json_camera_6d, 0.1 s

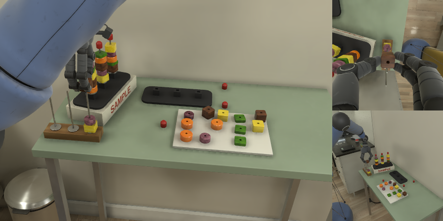R -225 -82 981, -2 84 54, -11 53 -84, 27, tips 0 -25 176, 15 24 178, -15 24 178. Base. Camera 674, 1 -83 -56
{"arm": {"position": [-0.225, -0.082, 0.981], "rotation": [0.994, 0.078, -0.079, -0.108, 0.533, -0.839], "gripper": 0.027, "thumb": [0.000, -0.025, 0.176], "index": [0.015, 0.024, 0.178], "middle": [-0.015, 0.024, 0.178]}, "base": [0.000, 0.000, 0.000]}

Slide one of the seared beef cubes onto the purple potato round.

{"arm": {"position": [-0.225, -0.076, 0.985], "rotation": [0.994, 0.078, -0.078, -0.108, 0.533, -0.839], "gripper": 0.012, "thumb": [0.000, -0.012, 0.171], "index": [0.015, 0.014, 0.174], "middle": [-0.015, 0.013, 0.174]}, "base": [0.000, 0.000, 0.000]}
